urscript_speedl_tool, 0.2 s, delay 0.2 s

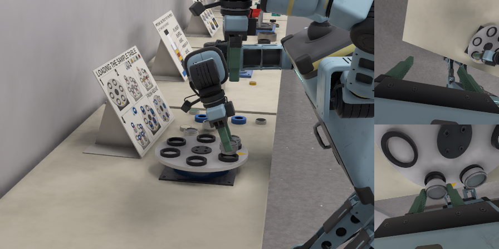R 125 585 1637, 34 94 -4, 11 0 99, 50. L 105 304 1335, 0 100 0, 2 0 100, 110. Base. Camera 688, 1 31 95, 100 -2 0

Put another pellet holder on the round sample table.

speedl(in_tool([0.011, 0.000, 0.035, 0.00, 0.00, 0.00]), a=5) # right
rq_move(161) # right
speedl(in_tool([0.000, 0.000, 0.000, 0.00, 0.00, 0.00]), a=5) # left
rq_move(0) # left
set_base([0.000, 0.000, 0.00])
